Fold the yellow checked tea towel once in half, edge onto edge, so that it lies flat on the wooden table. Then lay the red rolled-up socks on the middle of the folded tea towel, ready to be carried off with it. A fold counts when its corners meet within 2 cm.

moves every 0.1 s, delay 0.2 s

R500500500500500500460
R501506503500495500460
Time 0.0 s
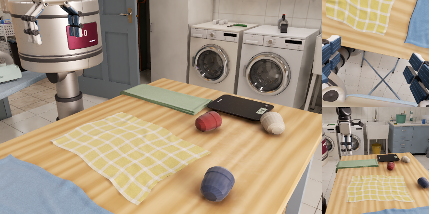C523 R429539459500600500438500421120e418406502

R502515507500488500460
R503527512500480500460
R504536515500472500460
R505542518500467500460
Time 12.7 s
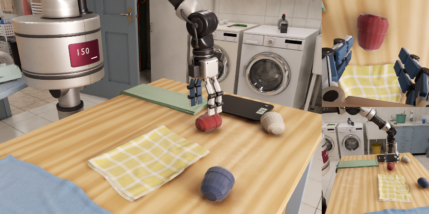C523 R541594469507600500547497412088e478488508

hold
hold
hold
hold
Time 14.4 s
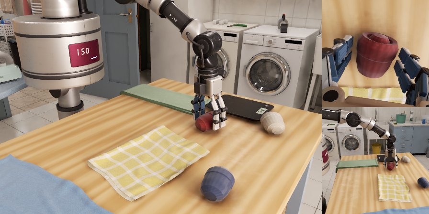C523 R544610472507600500554496416087e478506509

R500500500500500500462
hold
hold
hold
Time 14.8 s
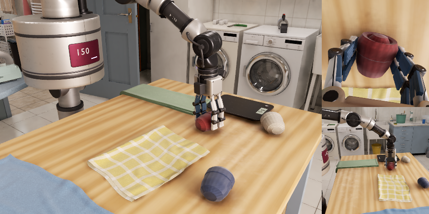C523 R544610472507600500554496416064e478506509

hold
hold
hold
R498496499
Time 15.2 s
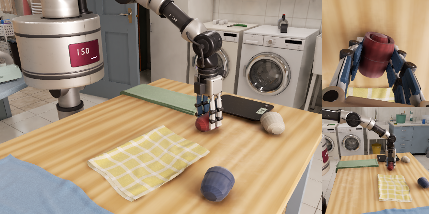C523 R544610472507600500554496416049e478506509

R495487496500500500496
R487477488
R477470479
R467473471
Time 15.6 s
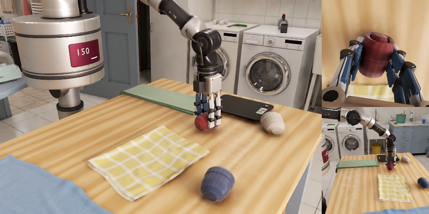C523 R542606470507600500554496416048e478499508

R461481465
R458491464
R458497462
R458499462
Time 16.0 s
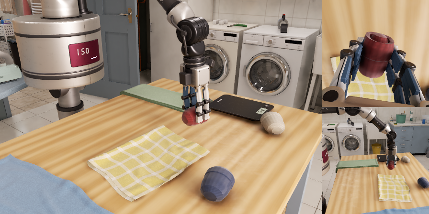C523 R527598457508600501554496416048e471485499

R458500462
R457502462
R458505463
R462511467
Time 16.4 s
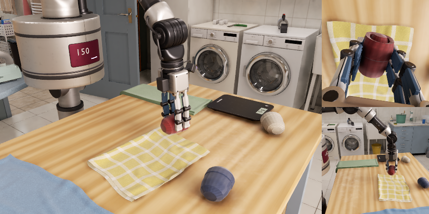C523 R508598440508600501554497416048e462483490

R469517472
R477522480
R486521487
R492518492
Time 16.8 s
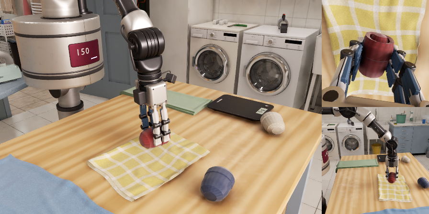C523 R496605430507600501554497416048e455490483

R495513495
R497509498
hold
hold
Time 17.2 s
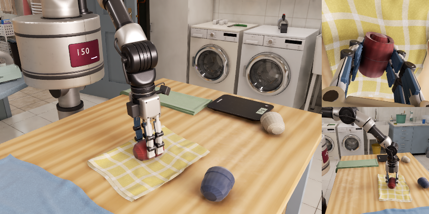C523 R494609429507600501554496416048e453495482

R500501500
hold
R500501500500500500532
hold
hold
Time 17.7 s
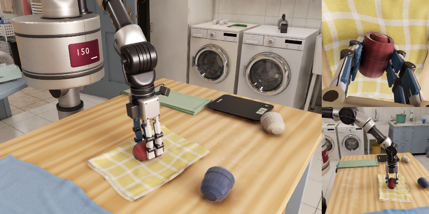C523 R494610429507600500554496416048e453496482

hold
hold
hold
hold
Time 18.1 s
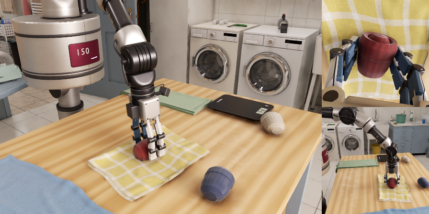C523 R494610429507600500554496416080e453496482

hold
R500498500
R499490500
R498480500
R496465502
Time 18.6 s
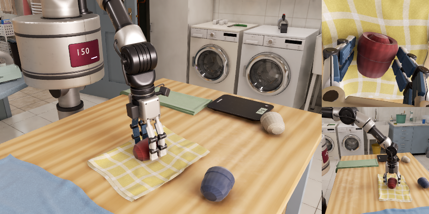C523 R494609429507600500554496416080e453494482

R493454506
R491448510
R489450514
R489458514
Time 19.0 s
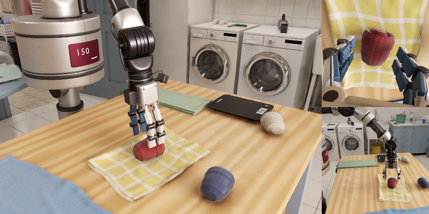C523 R492595430508600500554496416080e452476483

R490468513
R494482508
R498493503
hold
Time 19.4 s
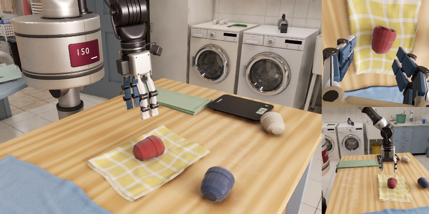C523 R488579435508600500554496416080e449460487

hold
hold
hold
hold
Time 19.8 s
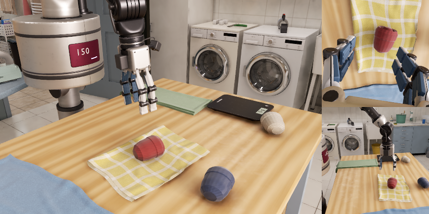C523 R488578436507600500554496416080e449461487

hold
hold
hold
hold
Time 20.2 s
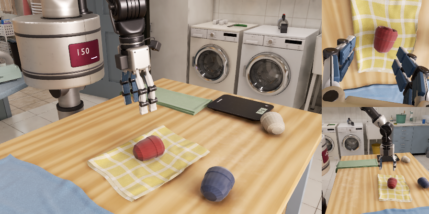C523 R488578435507600500554496416080e449461487

hold
hold
hold
